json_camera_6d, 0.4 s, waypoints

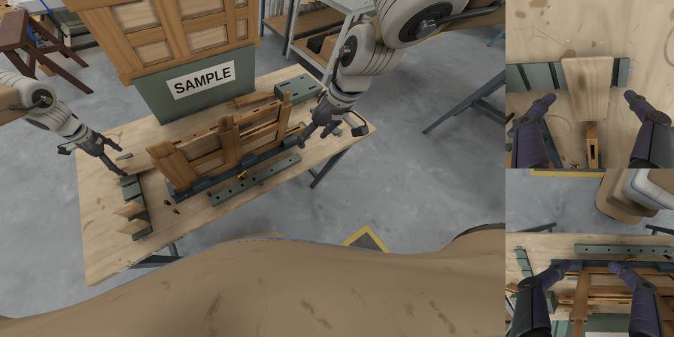R 171 -81 473, -4 42 91, -88 42 -23, 57, tips 0 -37 146, 0 36 146. L -490 -29 626, 7 45 89, -48 -77 43, 107, tips 0 62 146, 0 -61 147. Base. Camera 609, 0 -48 -88
{"right": {"position": [0.171, -0.081, 0.473], "rotation": [0.475, 0.806, -0.352, -0.879, 0.419, -0.227], "gripper": 0.057, "thumb": [0.000, -0.037, 0.146], "index": [0.000, 0.036, 0.146]}, "left": {"position": [-0.490, -0.029, 0.626], "rotation": [-0.873, 0.460, -0.161, -0.481, -0.766, 0.427], "gripper": 0.107, "thumb": [0.000, 0.062, 0.146], "index": [0.000, -0.061, 0.147]}, "base": [0.000, 0.000, 0.000]}

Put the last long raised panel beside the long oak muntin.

{"right": {"position": [0.171, -0.081, 0.473], "rotation": [0.475, 0.806, -0.353, -0.879, 0.419, -0.228], "gripper": 0.056, "thumb": [0.000, -0.037, 0.146], "index": [0.000, 0.036, 0.146]}, "left": {"position": [-0.486, -0.013, 0.662], "rotation": [-0.872, 0.461, -0.164, -0.486, -0.773, 0.408], "gripper": 0.107, "thumb": [0.000, 0.063, 0.146], "index": [0.000, -0.062, 0.147]}, "base": [0.000, 0.000, 0.000]}
